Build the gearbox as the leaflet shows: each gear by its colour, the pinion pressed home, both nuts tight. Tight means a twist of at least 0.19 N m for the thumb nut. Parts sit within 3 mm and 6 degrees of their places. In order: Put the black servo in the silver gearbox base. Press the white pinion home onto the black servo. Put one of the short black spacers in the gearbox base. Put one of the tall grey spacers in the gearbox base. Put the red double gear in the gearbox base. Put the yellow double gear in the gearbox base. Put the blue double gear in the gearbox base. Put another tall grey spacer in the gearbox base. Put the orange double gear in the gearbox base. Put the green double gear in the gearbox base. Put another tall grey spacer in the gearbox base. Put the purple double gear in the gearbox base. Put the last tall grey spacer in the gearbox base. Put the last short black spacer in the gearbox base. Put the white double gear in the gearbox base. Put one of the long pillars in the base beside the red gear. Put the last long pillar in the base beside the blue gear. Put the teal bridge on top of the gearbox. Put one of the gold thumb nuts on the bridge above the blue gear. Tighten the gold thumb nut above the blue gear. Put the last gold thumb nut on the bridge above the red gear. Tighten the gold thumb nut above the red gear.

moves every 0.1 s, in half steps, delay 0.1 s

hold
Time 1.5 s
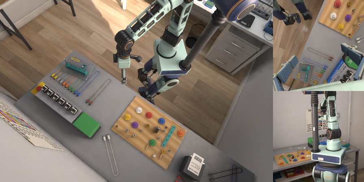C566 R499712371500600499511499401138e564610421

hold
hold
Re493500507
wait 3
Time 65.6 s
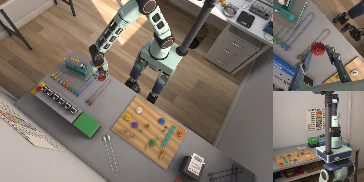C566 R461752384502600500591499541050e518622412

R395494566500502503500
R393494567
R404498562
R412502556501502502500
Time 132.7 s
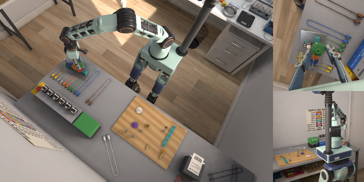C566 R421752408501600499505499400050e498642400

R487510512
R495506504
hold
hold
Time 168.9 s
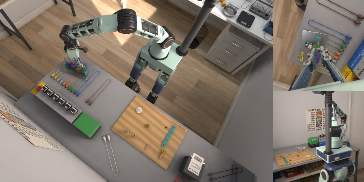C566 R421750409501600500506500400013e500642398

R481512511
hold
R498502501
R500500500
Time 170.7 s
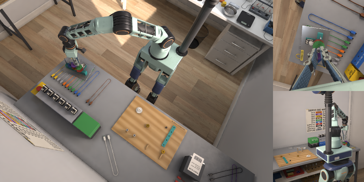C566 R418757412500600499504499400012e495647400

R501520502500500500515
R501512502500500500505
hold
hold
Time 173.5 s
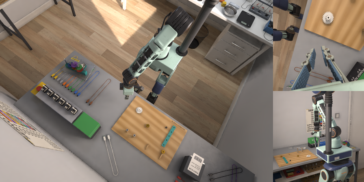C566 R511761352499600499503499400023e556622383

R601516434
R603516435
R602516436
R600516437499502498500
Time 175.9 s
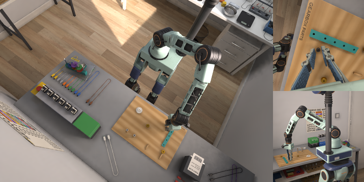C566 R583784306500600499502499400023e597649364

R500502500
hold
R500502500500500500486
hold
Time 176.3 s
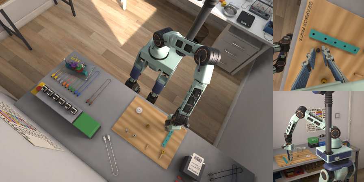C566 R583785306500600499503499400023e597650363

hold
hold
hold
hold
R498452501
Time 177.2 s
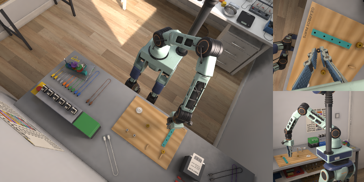C566 R583773306500600499503499400013e596643369

hold
R494490505
R481478511
R457470529
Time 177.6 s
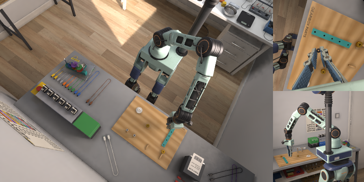C566 R582771306500600499503499400013e596642369

R431466545e470460524
R412470556
R401474562503500500500
R398480564
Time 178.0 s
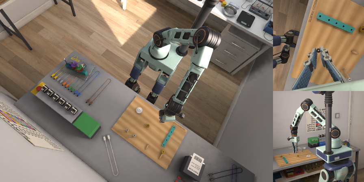C566 R566765317500600498503498400013e589633374

R399482566
R397484565
R397484565
R397486562
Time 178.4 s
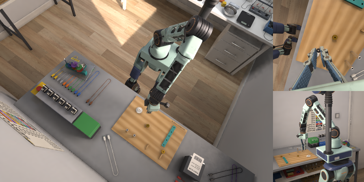C566 R543761331500600499503499400013e577625379

R397486565
R397488565e452488515
R398488564e455492513
R398490564501498502500e451494511
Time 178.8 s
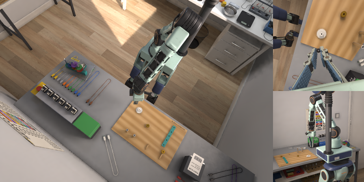C566 R521758345500600499503499400013e564621384

R397490565e448496510
R397490565e446500507
R398490564e447504506
R398490564e446508504
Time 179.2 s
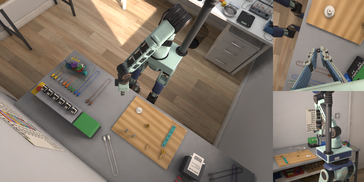C566 R498755359500600499504499400013e552621386

R400490563e445510503
R400492563e442514502
R397494565e438518503
R397494565e435522505
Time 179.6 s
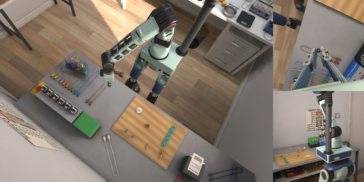C566 R476753374500600499504499400013e540623387

R397494565e433524507
R398494564e431528508
R397494562e431530510
R398496564500498503500e430536516
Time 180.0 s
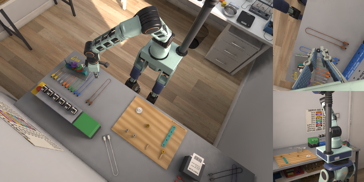C566 R453752388500600499504499400013e524628389

R397496565
R398498564
R398498564
R407502560
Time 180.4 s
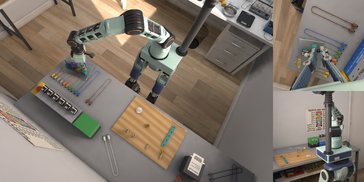C566 R430751402500600499504499400013e508637393

R419504551
R434506543
R449508532
R468510521
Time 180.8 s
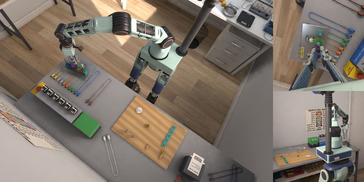C566 R413752413500600499504499400013e495648400

R483510510500500500500
R492506503
R498502501
hold
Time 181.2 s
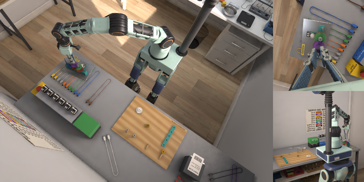C566 R410754415500600499505499400013e490652403

hold
R499506498
R499510498500498500500
R499512498
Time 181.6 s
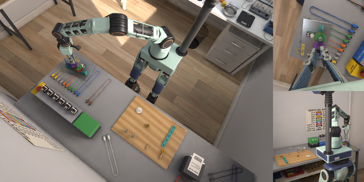C566 R410755415500600499505499400013e490652403

R500510500
R500510500
R500510500
hold
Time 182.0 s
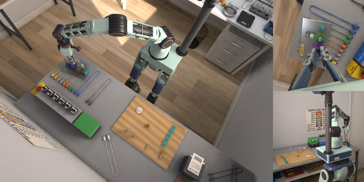C566 R410757415500600499505499400013e490653403

hold
hold
R500508500
R500514500
R500516500
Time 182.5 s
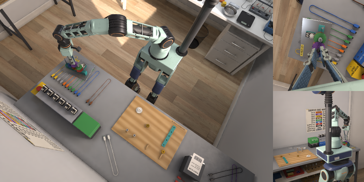C566 R410758415500600499505499400013e489654403

R500512500500500500514
R500506500500500500505
hold
hold
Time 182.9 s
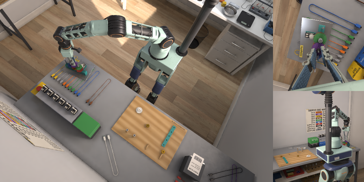C566 R410761415500600499505499400018e489655402

hold
hold
R500484500
R503468498
R522452486e530464483
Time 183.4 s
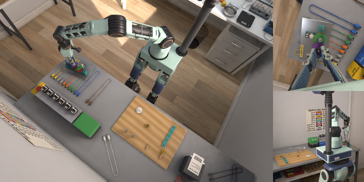C566 R410758415500600499505499400018e489654403

R546448472
R576466452500502500500
R597490440502504499540
R607504433502502499540
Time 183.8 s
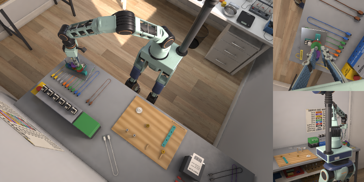C566 R422750407499600499504499400018e499643398

R606508431502502499540
R608508431500502497535
R610510430499502498500e576464475
R610510433
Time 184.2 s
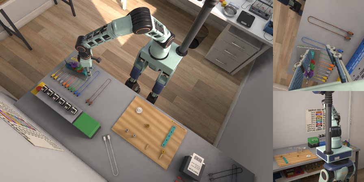C566 R446752392499600499503499400060e516632391

R610510433500502497500
R605512434500504497500
R607514433
R608514434
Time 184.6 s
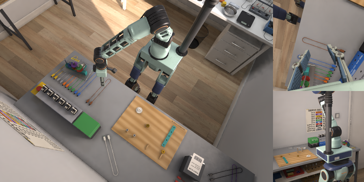C566 R470754377499600499501499400062e532625387

R608516434502502499500
R605516434e561494483
R606518431499502498500e560498484
R605520434e555502485
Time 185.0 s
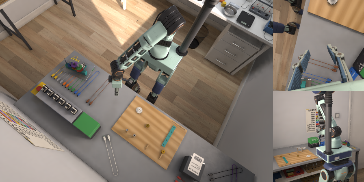C566 R494758362499600500499500400062e547622385

R603524435499502498500
R604526432499502498500
R603530435499502498500
R594534442499502498500
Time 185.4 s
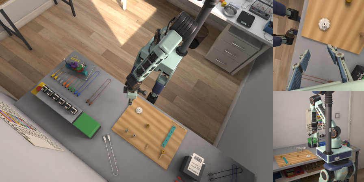C566 R517763347499600500498500400062e559624380

R578540451
R555546463
R531548478
R513538491499502498500
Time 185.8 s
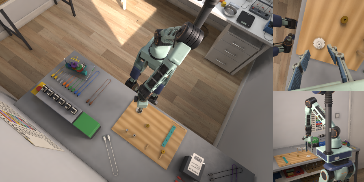C566 R532773338499600500497500400062e568629373

R503524498
R500510500
hold
hold
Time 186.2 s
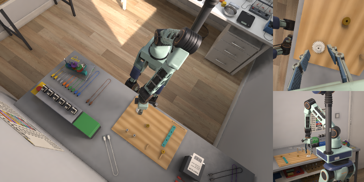C566 R533778337500600500496500400062e566633369

hold
R500514500
R499528498
R499532498
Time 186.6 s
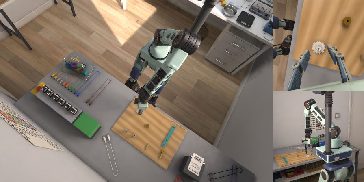C566 R533780337500600500496500400062e566634368

R499526498
R500516500
R500508500
hold
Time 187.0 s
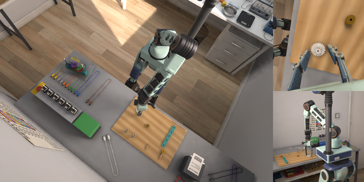C566 R533785337500600500496500400062e563637365

R500502500
R500500500500500500481
R500500500
hold
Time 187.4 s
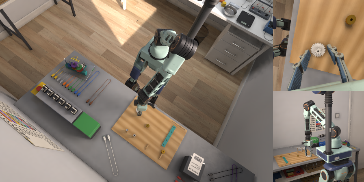C566 R533785337500600499496499400056e563637365

hold
hold
hold
R500454500500500500504
R500414500
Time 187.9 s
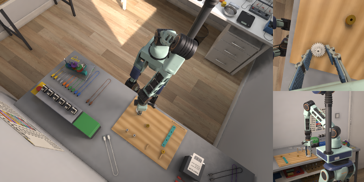C566 R533784337500600500496500400050e563637365

R501432502
hold
hold
hold
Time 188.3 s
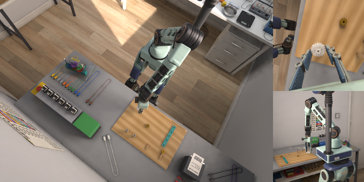C566 R533773337500600499496499400050e567630372

R500498500
hold
hold
hold
R494488505
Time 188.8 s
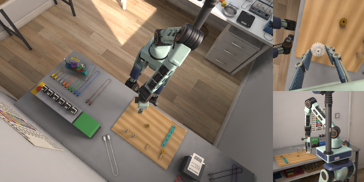C566 R533773337500600499496499400050e567630372

R481474511e503486515
R456466527
R428464544
R408466557
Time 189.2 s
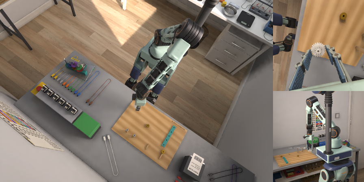C566 R526767341500600499496499400050e567627375

R400470563
R398476564501502502500
R400480563
R398482564
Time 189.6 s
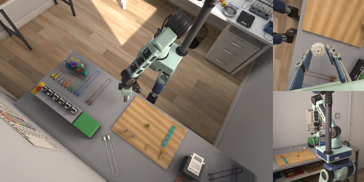C566 R504761355500600499495499400050e554623381

R394480565
R393484567
R390486567e441514503
R392488566501502502500e441518503
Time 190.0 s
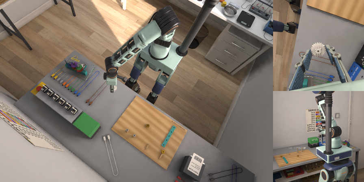C566 R481757369500600499495499400050e541624385

R394488565e439520507
R393488567e435524510
R394488565e432528512
R394488562e431530513
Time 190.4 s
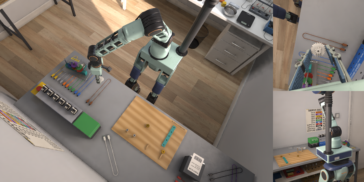C566 R457754384500600500494500400050e527628386

R394490562e430534516
R395492563500502503500e428540523
R394494565e427546528
R394494565e425550532
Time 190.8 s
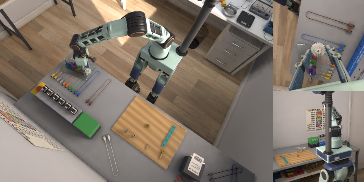C566 R434752398500600500494500400050e511636390

R395496563e425554537
R402498559
R414500552500502503500
R430504543
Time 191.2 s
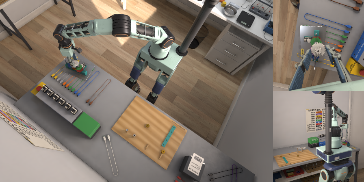C566 R412751411500600499494500400050e494649398

R446510534
R466512522
R483512510
hold
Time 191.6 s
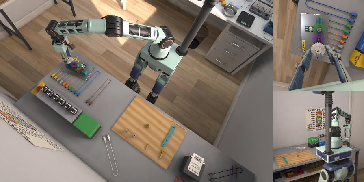C566 R401753418500600499493499400050e485659406

R498502501
R500500500
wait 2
R500508500
R500514500
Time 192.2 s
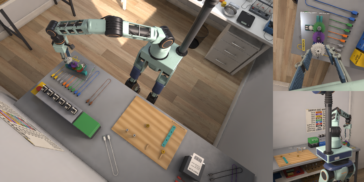C566 R401754418499600499493499400050e485659406

R501514502
R501510502
R500508500500502500500
R500508500
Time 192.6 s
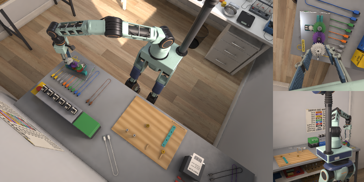C566 R401756418499600499493499400050e484660406

R500506500
hold
hold
R500510500
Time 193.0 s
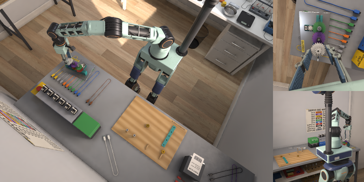C566 R401758418499600499492499400050e484661406

R500522500
R500526500
R501520502
R501510502
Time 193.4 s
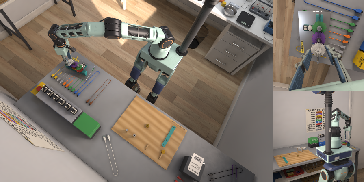C566 R401761418499600499492499400050e484663406

R500504500
hold
hold
R500500500500500500514
